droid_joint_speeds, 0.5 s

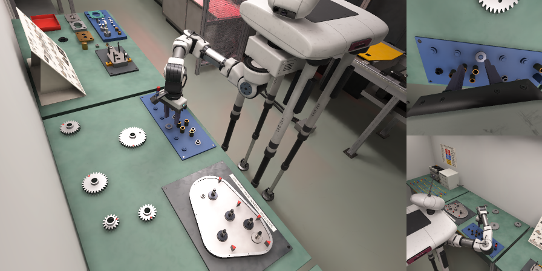R joints 72 98 -75 126 -75 97 -144, 611 -52 77, 0 0 -100, 34 -94 0, 46. Torso joints 575. Base. Camera 1008 650 832, -44 -53 -72, -84 53 13

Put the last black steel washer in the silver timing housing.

[0.06, -0.08, -0.10, 0.03, -0.12, -0.04, -0.07, 0.58, 0.000, 0.000, 0.000, 0.000]
